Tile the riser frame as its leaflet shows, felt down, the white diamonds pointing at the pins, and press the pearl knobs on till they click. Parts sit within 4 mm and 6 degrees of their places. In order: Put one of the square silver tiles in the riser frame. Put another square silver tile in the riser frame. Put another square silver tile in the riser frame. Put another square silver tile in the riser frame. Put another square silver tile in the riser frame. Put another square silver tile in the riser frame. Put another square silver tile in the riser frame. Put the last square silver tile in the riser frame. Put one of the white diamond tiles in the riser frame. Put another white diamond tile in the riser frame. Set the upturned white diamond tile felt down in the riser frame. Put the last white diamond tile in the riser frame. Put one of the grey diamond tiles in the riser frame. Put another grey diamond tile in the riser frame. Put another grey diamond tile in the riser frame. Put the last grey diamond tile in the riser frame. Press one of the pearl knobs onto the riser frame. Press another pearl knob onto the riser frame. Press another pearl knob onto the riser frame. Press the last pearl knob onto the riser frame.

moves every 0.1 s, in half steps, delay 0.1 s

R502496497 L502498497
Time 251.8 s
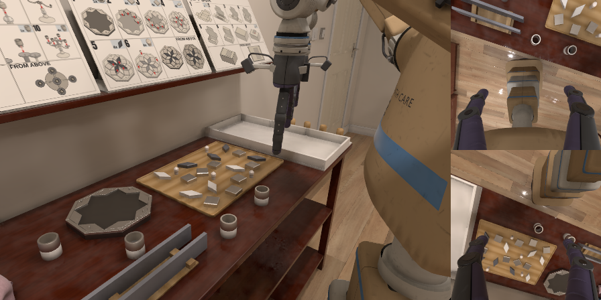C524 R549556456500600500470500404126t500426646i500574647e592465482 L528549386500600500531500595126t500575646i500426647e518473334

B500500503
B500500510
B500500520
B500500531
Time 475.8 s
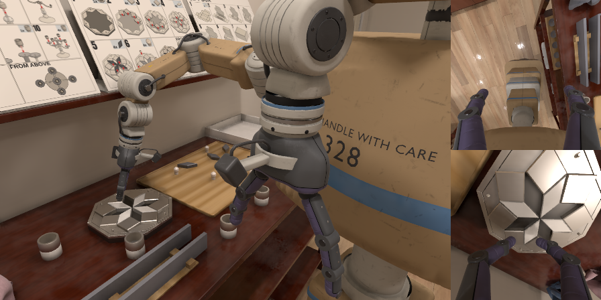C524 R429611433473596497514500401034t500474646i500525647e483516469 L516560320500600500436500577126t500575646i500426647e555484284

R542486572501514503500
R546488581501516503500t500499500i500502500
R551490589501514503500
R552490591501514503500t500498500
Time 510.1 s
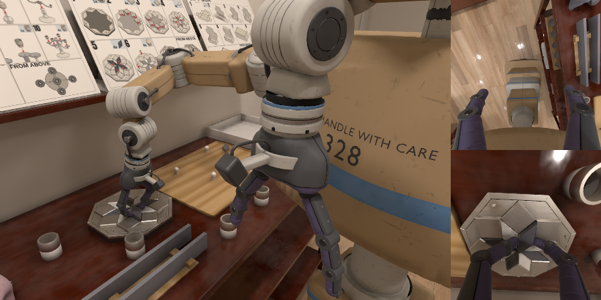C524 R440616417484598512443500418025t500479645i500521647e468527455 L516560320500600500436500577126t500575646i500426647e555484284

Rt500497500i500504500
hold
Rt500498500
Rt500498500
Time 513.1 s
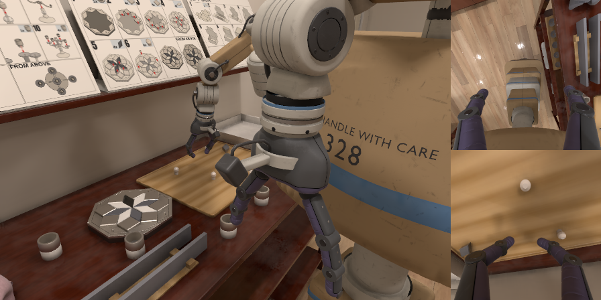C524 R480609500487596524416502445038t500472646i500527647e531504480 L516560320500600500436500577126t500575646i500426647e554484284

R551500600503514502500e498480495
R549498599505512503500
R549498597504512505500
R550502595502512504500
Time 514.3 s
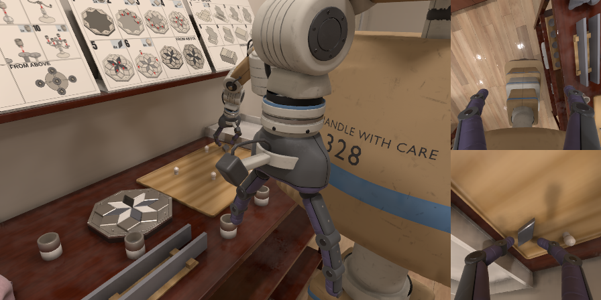C524 R500619542488595530407500464038t500472646i500527647e531517482 L516560320500600500436500577126t500575646i500426647e555484284

R502514497
R502508497
R501504498
hold
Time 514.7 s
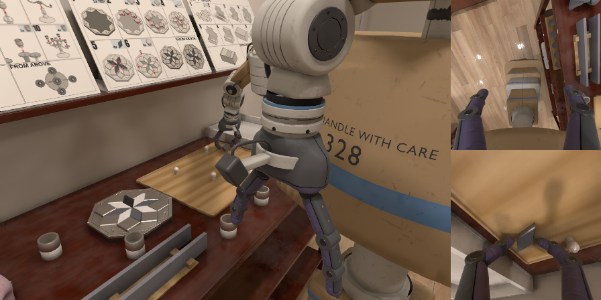C524 R500622542488594531407500464038t500472646i500527647e530520482 L516560320500600500436500577126t500575646i500426647e555484284

hold
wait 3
R503498502
R504498505
hold
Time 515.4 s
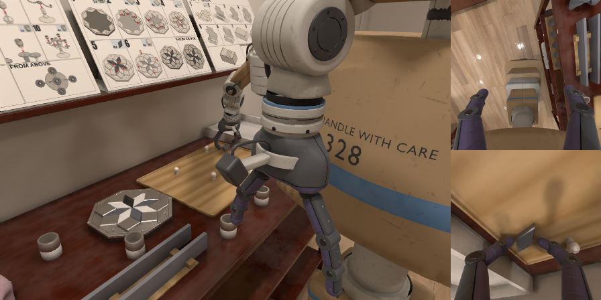C524 R500622543488594531407500464038t500472646i500527647e530520482 L516560320500600500436500577126t500575646i500426647e555484284

hold
hold
Rt500504500i500495500
hold
Rt500504500i500495500
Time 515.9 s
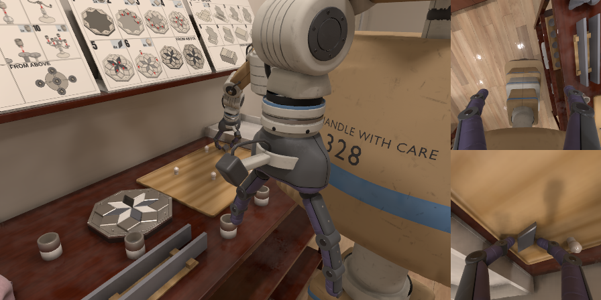C524 R500622543488594531407500464035t500474646i500525647e530521482 L516560320500600500436500577126t500575646i500426647e555484284

Rt500504500i500495500
Rt500504500i500495500
Rt500504500i500495500
Rt500501500i500497499
Rt500504498i500492497
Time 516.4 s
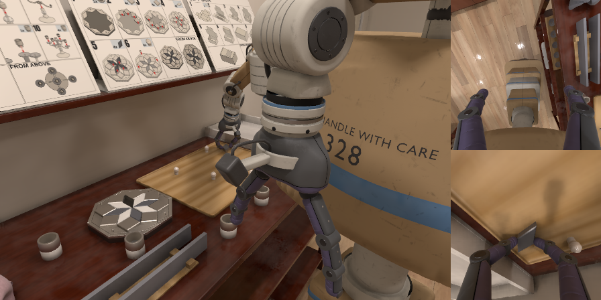C524 R500622543488594531407500464026t500478646i500521647e530520482 L516560320500600500436500577126t500575646i500426647e555484284

Rt500506498i500490496
Ri500491497
Rt500507498i500491497
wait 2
R501490498
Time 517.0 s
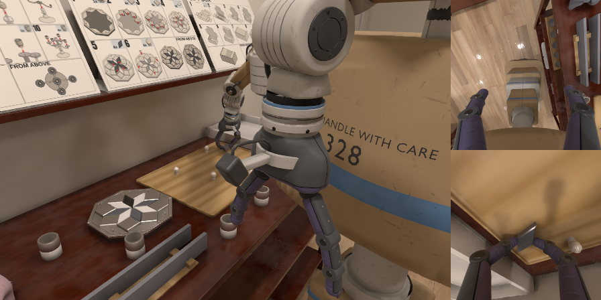C524 R500622543488594531407500464024t500478646i500519646e530521482 L516560320500600500436500577126t500575646i500426647e555484284

R501484498
R503476499
R500470496
R496464491500498500500
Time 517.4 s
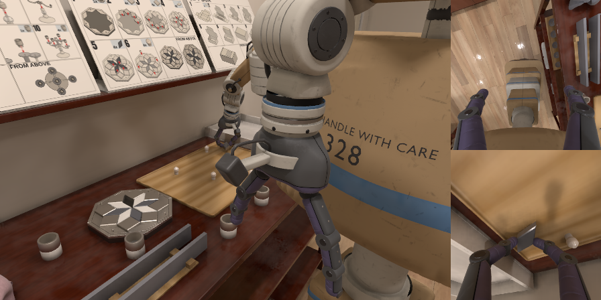C524 R500618543488594531407500464024t500478646i500519646e531517482 L516560320500600500436500577126t500575646i500426647e555484284

R489464482500494500500
R480468466500490500500
R470470448500488500500
R459476431499486502500
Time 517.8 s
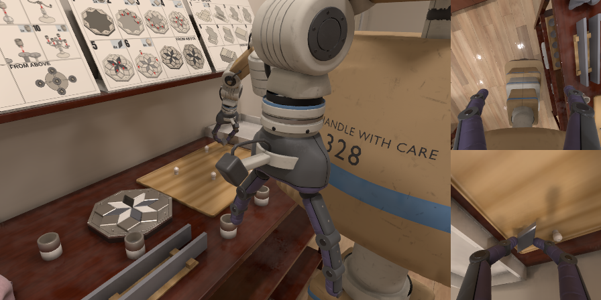C524 R497613538487594531409501460024t500478646i500519646e532511481 L516560320500600500436500577126t500575646i500426647e555484284

R451482419499486502500
R446488412499488502500
R445492411498488499500
R445494411498486499500
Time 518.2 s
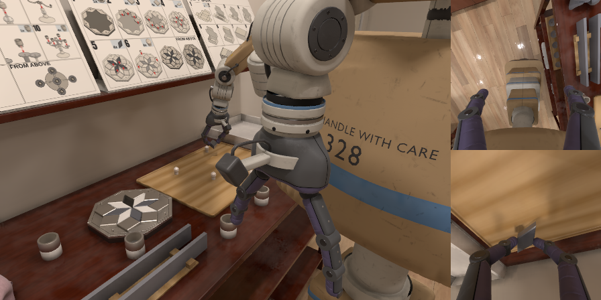C524 R485610519484594529413500451024t500478646i500519646e531503480 L516560320500600500436500577126t500575646i500426647e555484284

R446496412500486500500
R446496409499488502500
R445494411499488502500
R446494409498488499500
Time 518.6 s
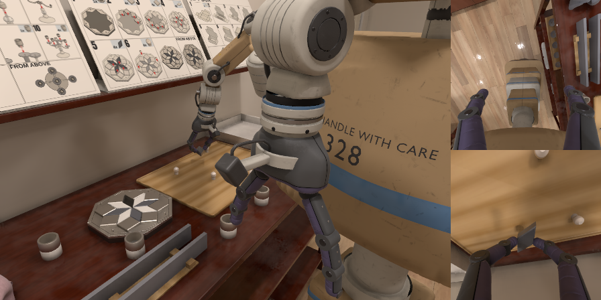C524 R474609503481594528417500444024t500478646i500519646e527502479 L516560320500600500436500577126t500575646i500426647e555484284

R449494411498486499500e452508500
R448496409499486502500
R447498408499488502500
R447498410500488500500
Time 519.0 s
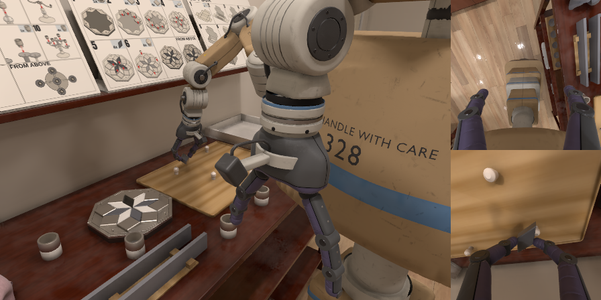C524 R463609484479594526423500436024t500478646i500519646e517502479 L516560320500600500436500577126t500575646i500426647e555484284

R447496415500488500500
R445496414500486500500
R445498411500486500500
R445500411500488500500
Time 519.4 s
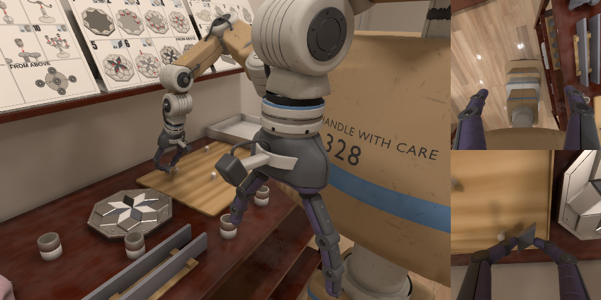C524 R451609466477594524430500429024t500478646i500519646e502506477 L516560320500600500436500577126t500575646i500426647e555484284

R445502411500488500500
R443498410500488500500
R447496415499488502500
R454498423499488502500
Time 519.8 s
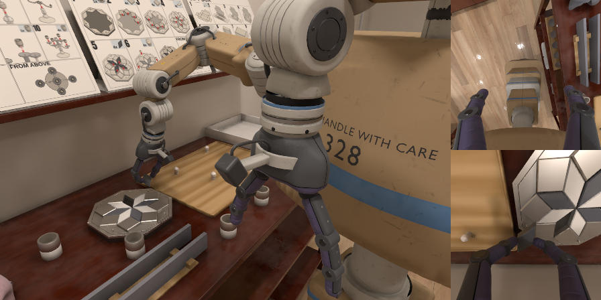C524 R437609445475594521437500423024t500479646i500519646e483516469 L516560320500600500436500577126t500575646i500426647e555484284

R461502434500488500500
R471504449500490500500
R481508464
R492512482501496503500
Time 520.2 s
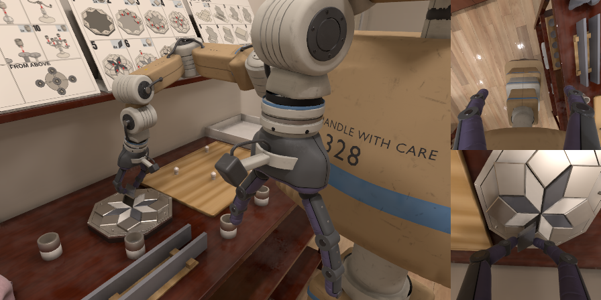C524 R431611435474595519442500419024t500479646i500519646e476521463 L516560320500600500436500577126t500575646i500426647e555484284

R500514496
R502514501
R502512501
hold
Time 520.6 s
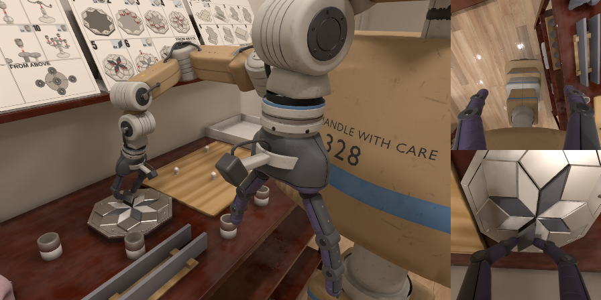C524 R430614433473594519443500418024t500479646i500519646e474523461 L516560320500600500436500577126t500575646i500426647e555484284

hold
hold
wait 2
R503500499
R504502498500498500500
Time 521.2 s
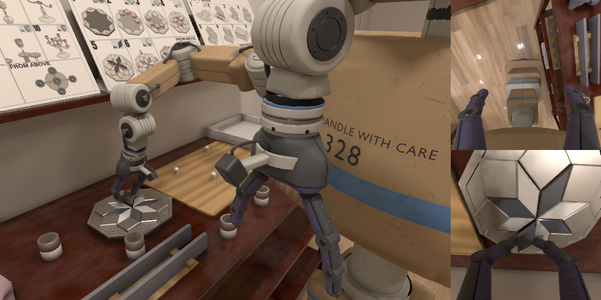C524 R430615433472594519443500418024t500479646i500519646e473523461 L516560320500600500436500577126t500575646i500426647e555484284

R503502499
hold
R503498499
hold
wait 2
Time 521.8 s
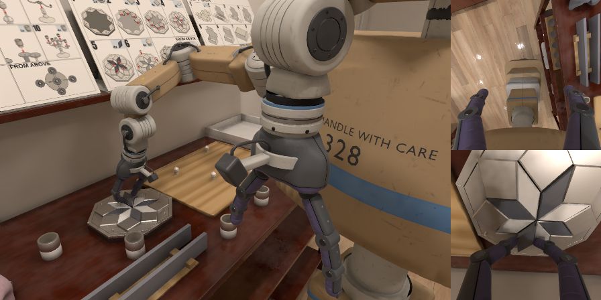C524 R430616433472594519444500417024t500479646i500519646e473523461 L516560320500600500436500577126t500575646i500426647e555484284

hold
Rt500504499i500496499
Rt500499500i500499500
Rt500498500i500502500
Rt500497500i500503500
hold
Ri500503500
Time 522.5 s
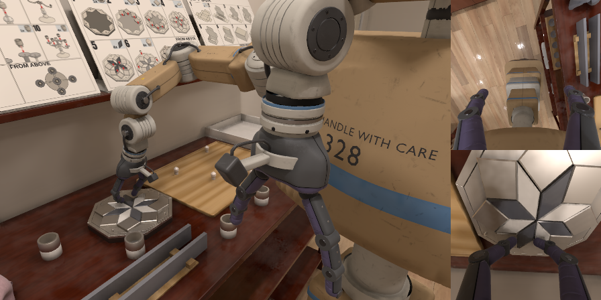C524 R430616433472594519444500417029t500476646i500522646e473523461 L516560320500600500436500577126t500575646i500426647e555484284

hold
Ri500502500
Rt500499500
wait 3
R503490499
R504484500
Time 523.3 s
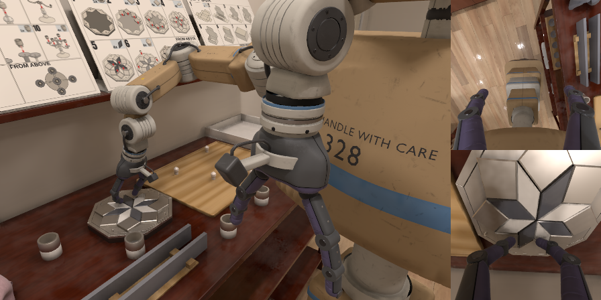C524 R430616433472594519444500417034t500474646i500525646e473523461 L516560320500600500436500577126t500575646i500426647e555484284

R503478502
R503476502500498500500
R514480508500492496500
R528484516501484494500
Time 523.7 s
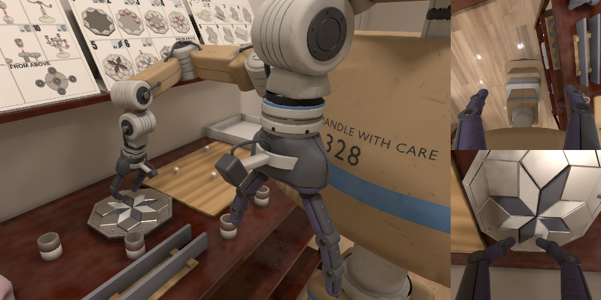C524 R430612434472594518445500417034t500474646i500525646e475521463 L516560320500600500436500577126t500575646i500426647e555484284

R543484529499478493500
R558484540500472491500i500499500e554468542
R572484552499470490500t500504499i500494498
R580488557499470490500t500501500i500499500
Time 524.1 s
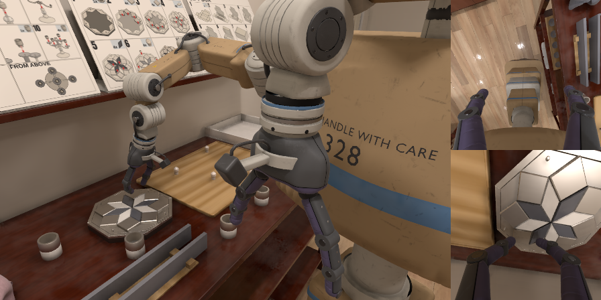C524 R440610440475596514460503408033t500474646i500524646e486514471 L516560320500600500436500577126t500575646i500426647e555484284

R583490561499470490500i500501500
R584490564498468492500i500501501
R584494566498468492500i500501501e603460526
R585498565498468492500
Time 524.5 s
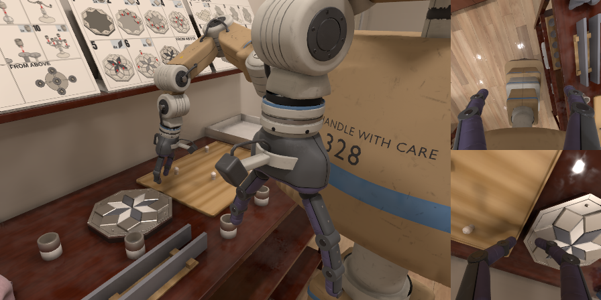C524 R455608451478597509478504402031t500476646i500523646e500506476 L516560320500600500436500577126t500575646i500426647e555484284

R585500560497468494500
R584502559498468495500
R584508562498468495500e581488503
R580512562497470494500e561488498
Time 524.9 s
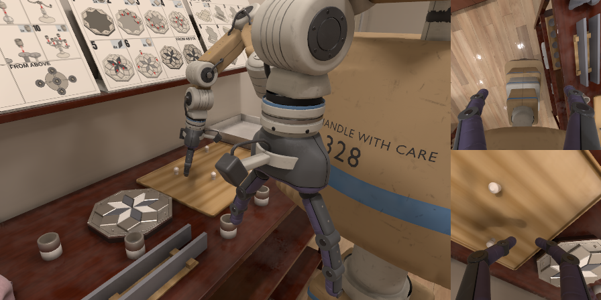C524 R473609464481598503502503400032t500475646i500524647e521500479 L516560320500600500436500577126t500575646i500426647e555484284

R570518556496470495500e527480492
R561522546498468496500e498478492
R544520532499474497500e481486496
R529518521499484497500e478496499
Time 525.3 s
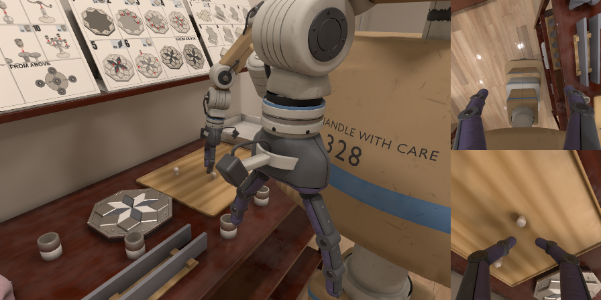C524 R488613476485599497524501403032t500475646i500524647e529496478 L516560320500600500436500577126t500575646i500426647e555484284

R516518512
R508518502
R504514498
R503512499
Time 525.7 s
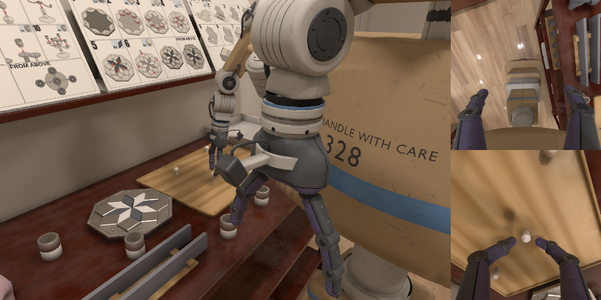C524 R492618479486599495531500405032t500475646i500524647e526498478 L516560320500600500436500577126t500575646i500426647e555484284

R503508499
R503504499
R503500499
hold
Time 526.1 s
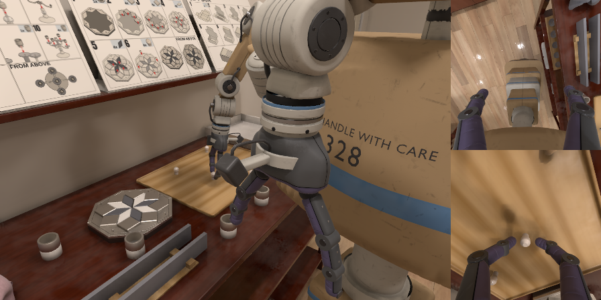C524 R492620479486599496530500405032t500475646i500524647e525499479 L516560320500600500436500577126t500575646i500426647e555484284

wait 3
R500498500
hold
R500496500
hold
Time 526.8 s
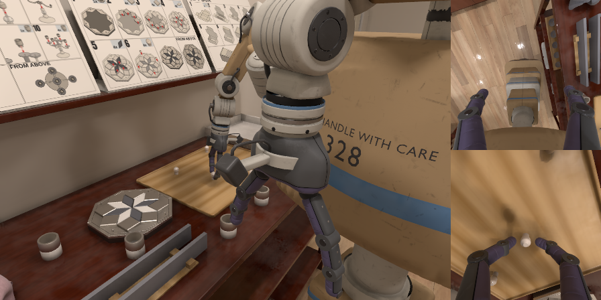C524 R492620479486599496530500405032t500475646i500524647e525499479 L516560320500600500436500577126t500575646i500426647e555484284

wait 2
Rt500504501i500494500
hold
Rt500505500i500494500
Rt500506500i500494500
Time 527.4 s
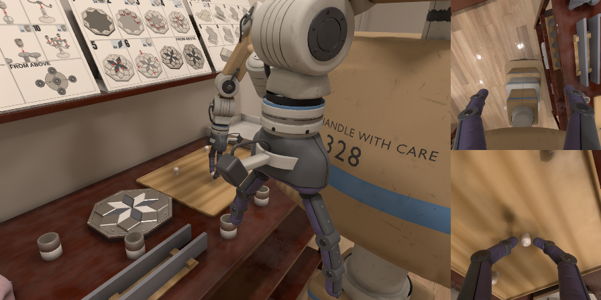C524 R492620479486599496530500405022t500479647i500518647e525499479 L516560320500600500436500577126t500575646i500426647e555484284

Rt500506500i500494500
Rt500506500i500494500
Rt500502499i500498499
Rt500504498i500494497
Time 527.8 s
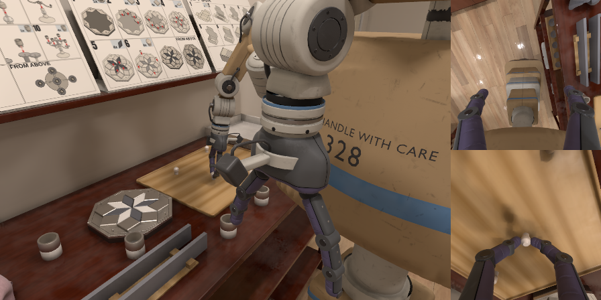C524 R492620479486599496530500405014t500484647i500515648e525499479 L516560320500600500436500577126t500575646i500426647e555484284

Rt500507497i500489495
hold
hold
hold
R503490499
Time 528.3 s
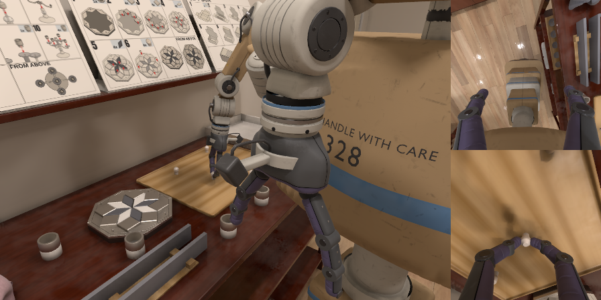C524 R492620479486599496530500405013t500485646i500514646e525499479 L516560320500600500436500577126t500575646i500426647e555484284

R500482500
R502474501e495478493
R501470498500498500500
R499470490500492500500e479468488
